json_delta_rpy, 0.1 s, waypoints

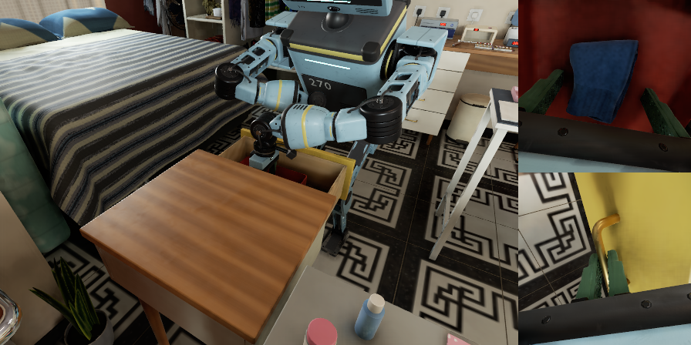R 349 14 52, 57 9 -82, 81 14 57, 10. L 516 1 28, 0 0 -100, 99 17 0, 100. Base. Camera 1115 478 620, -63 -52 -58, -64 77 1

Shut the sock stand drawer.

{"right": {"position": {"x": 0.7, "y": -0.3, "z": 0.0}, "rotation": {"roll": 0.3, "pitch": 0.5, "yaw": 0.5}, "grip": 0.00}, "left": {"position": {"x": -0.4, "y": -0.7, "z": 22.2}, "rotation": {"roll": 0.1, "pitch": 0.0, "yaw": -0.4}}, "base": {"forward": -0.5, "left": 0.0, "turn_left": 0.0}}
